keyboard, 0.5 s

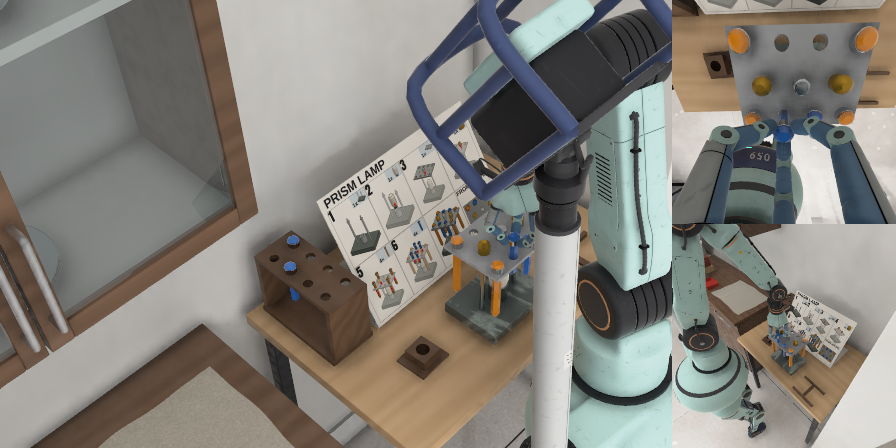R 224 1220 1195, 0 100 0, 98 0 21, 18, tips 0 -18 146, 15 8 146, -15 8 146. Base. Camera 2231, -6 70 72, 100 9 0

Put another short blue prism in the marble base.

> f37 x15 index 1 1 0 middle 0 1 1
